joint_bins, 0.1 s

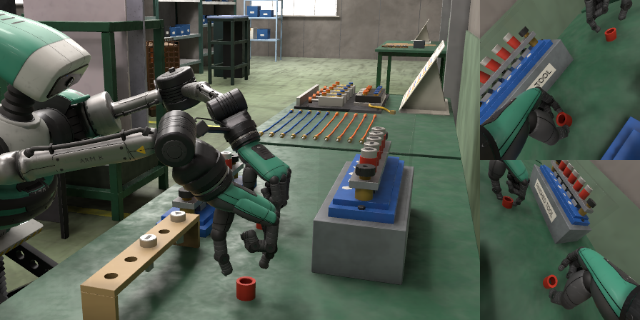R joints 131 47 -98 63 114 -67 -24, 713 -281 53, -1 0 -100, 78 62 -1, 26, tips 15 18 124, 15 75 125, 7 44 74, -10 40 66, -21 39 59. L joints 133 22 -101 80 87 -61 41, 674 -11 25, -1 0 -100, -93 37 1, 13, tips 15 -26 125, 15 -66 126, 7 -43 74, -10 -40 66, -22 -39 60. Torso joints 77. Base. Camera 913 -1015 410, -26 93 -26, 96 28 0

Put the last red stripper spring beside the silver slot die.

128 128 128 128 128 128 128 69 128 128 128 128 128 128 128 128 128 128 128 128 128 128 128 129 128 129 128 129 127 127 0 129 123 127 129 133 126 128 128 126 128 128 127 128 128 127 128 128 128 128
